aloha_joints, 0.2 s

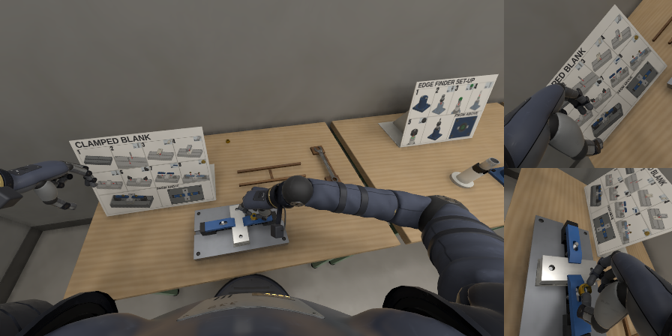R joints 46 39 -79 123 46 -58 14, 354 -11 103, -3 -1 -100, 37 93 -2, 5, tips 18 32 106, 19 60 108, 6 45 65, -10 41 58, -22 41 53. L joints 99 116 -99 132 82 -56 8, 351 430 273, 0 0 -100, -98 18 0, 49, tips 15 -15 124, 24 -78 125, 6 -79 125, -10 -40 66, -21 -39 60. Torso joints 838. Base. Camera 124 -1 680, 59 -1 -80, -1 -100 0
[1.734, 2.017, -1.722, 2.298, 1.440, -0.971, 0.131, 0.51, 0.015, -0.015, 0.124, 0.024, -0.078, 0.125, 0.006, -0.079, 0.125, -0.010, -0.040, 0.066, -0.021, -0.039, 0.060, 0.812, 0.674, -1.384, 2.153, 0.797, -1.007, 0.249, 0.05, 0.018, 0.032, 0.106, 0.019, 0.060, 0.108, 0.006, 0.045, 0.065, -0.010, 0.041, 0.058, -0.022, 0.041, 0.053, 0.838, 0.000, 0.000, 0.000]

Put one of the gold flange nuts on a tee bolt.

[1.734, 2.017, -1.722, 2.298, 1.440, -0.971, 0.131, 0.51, 0.015, -0.015, 0.124, 0.023, -0.078, 0.125, 0.006, -0.078, 0.125, -0.010, -0.041, 0.066, -0.021, -0.039, 0.060, 0.809, 0.663, -1.390, 2.132, 0.800, -1.008, 0.243, 0.00, 0.018, 0.035, 0.105, 0.019, 0.056, 0.106, 0.006, 0.045, 0.065, -0.010, 0.042, 0.058, -0.021, 0.041, 0.053, 0.838, 0.000, 0.000, 0.000]
